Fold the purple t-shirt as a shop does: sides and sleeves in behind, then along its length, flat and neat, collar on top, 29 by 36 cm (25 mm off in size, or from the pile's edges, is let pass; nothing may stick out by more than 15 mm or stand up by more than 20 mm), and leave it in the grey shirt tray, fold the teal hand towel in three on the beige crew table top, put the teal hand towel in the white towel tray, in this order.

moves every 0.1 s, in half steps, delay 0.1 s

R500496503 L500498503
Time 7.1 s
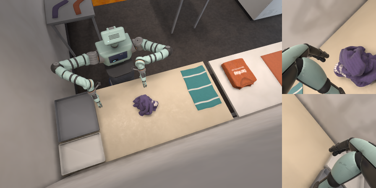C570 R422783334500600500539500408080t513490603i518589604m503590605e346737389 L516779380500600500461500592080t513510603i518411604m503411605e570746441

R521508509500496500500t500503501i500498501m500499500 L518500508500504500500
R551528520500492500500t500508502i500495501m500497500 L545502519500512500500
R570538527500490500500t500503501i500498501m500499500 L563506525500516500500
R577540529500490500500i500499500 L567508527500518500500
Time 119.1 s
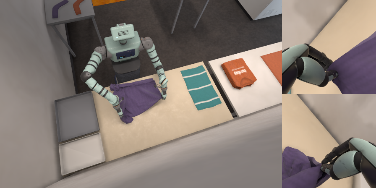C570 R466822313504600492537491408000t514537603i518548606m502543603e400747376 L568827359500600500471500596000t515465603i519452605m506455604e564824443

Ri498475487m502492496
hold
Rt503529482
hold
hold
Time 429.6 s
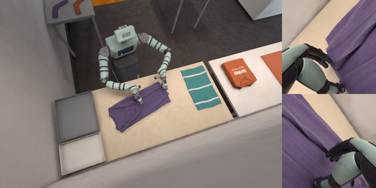C570 R510847354502600497554496416048t512509605i518570605m503570606e424805393 L578847397502600497446504584048t512491605i518431605m503431606e587810490

R496466493503502500500 L506468498504504502500
R495462494501504502500 L506464498
R492460497 L506462500501502502500
R492460497501502502500e506474498 L506462500504502502500
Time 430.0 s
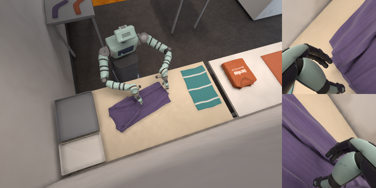C570 R510840353501600499552499415048t512509605i518570605m503570606e424801392 L580840396501600499448501585048t512491605i518431605m503431606e587806488

R494474500 L504474502
L498488501500500500500
hold
R498496501
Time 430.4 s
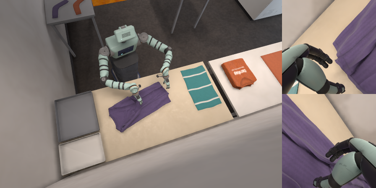C570 R509836352500600499552500414048t512509605i518570605m503570606e424798392 L580836396500600500449500586048t512491605i518431605m503431606e587805488

R495496504
R482494507502502499500
R468492512502506499500m500499500
R461494515500508500500
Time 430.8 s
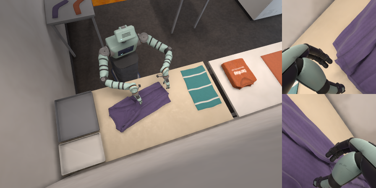C570 R506836353501600500550500413048t512509605i518570605m503570606e421798392 L580836396500600500448500586048t512491605i518431605m503431606e587805488

R461494515501506502500i500499500
R461492515501506502500
R461492515500508500500
R461494515500506500500
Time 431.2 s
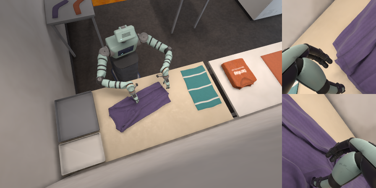C570 R498835356500600500546500411047t512509605i518569605m503569606e412796392 L580836396500600500448500586048t512491605i518431605m503431606e587805488

R463494516501506502500
R463494516501506502500t501501500
R462494514500506500500
R462492514500508500500
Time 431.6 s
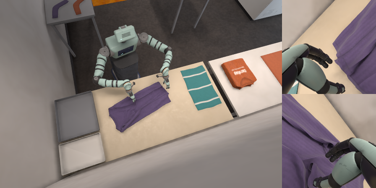C570 R490834359500600500541500409047t513509605i518569605m503569606e404795392 L580836396500600500448500586048t512491605i518431605m503431606e587805488

R465492514501508502500 L500496503
R477496510
hold
hold
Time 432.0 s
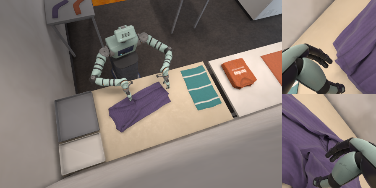C570 R484834361500600500538500407047t513510605i518569605m503569606e400794393 L580836396500600500448500586048t512491605i518431605m503431606e587805488

hold
R507508489501498502500
R515518477504496502500
R516522473504494502500
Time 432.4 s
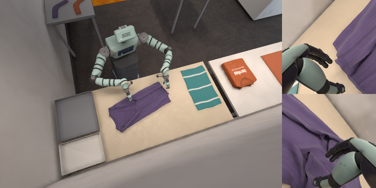C570 R485835359499600501539502408047t513510605i518569605m503569606e403795393 L580836396500600500448500586048t512491605i518431605m503431606e587805488

R515522474504494502500
R513520478504494502500
R511518482504494502500
R507518486504494502500
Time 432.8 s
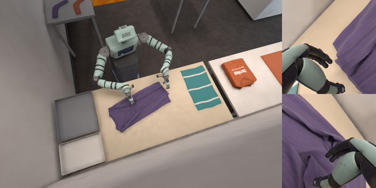C570 R488841353497600505543506410047t513510605i518569605m503569606e407799392 L581836396500600500448500586048t512491605i518431605m503431606e587805488

R505520490504494502500
R505520493
R505518496500498500500
R502518496500498500500
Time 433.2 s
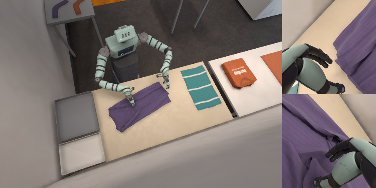C570 R490847351495600508546509412047t513510605i518569605m503569606e410802392 L581836396500600500448500586048t512491605i518431605m503431606e587805488

R500520497502498499500
R502518499500498500500
R502514499500498500500
R500510500500498500500
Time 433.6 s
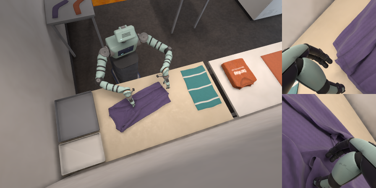C570 R491851350495600509547510413047t513510605i518569605m503569606e411804392 L581836396500600500448500586048t512491605i518431605m503431606e587805488

R500506500500498500500
hold
hold
Rt500503500i500497500m500497500
